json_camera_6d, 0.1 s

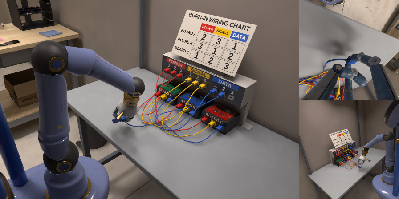R -113 89 1090, -24 54 81, -44 -80 40, 22, tips 0 28 100, 15 5 143, -13 4 143. Base. Camera 1569, 3 -85 -53
{"arm": {"position": [-0.113, 0.089, 1.090], "rotation": [-0.864, 0.263, -0.428, -0.444, -0.800, 0.404], "gripper": 0.022, "thumb": [0.000, 0.028, 0.100], "index": [0.015, 0.005, 0.143], "middle": [-0.013, 0.004, 0.143]}, "base": [0.000, 0.000, 0.000]}

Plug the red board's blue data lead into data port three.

{"arm": {"position": [-0.106, 0.107, 1.038], "rotation": [-0.888, 0.227, -0.400, -0.403, -0.803, 0.439], "gripper": 0.007, "thumb": [0.000, 0.028, 0.100], "index": [-0.002, 0.004, 0.135], "middle": [0.003, 0.003, 0.134]}, "base": [0.000, 0.000, 0.000]}
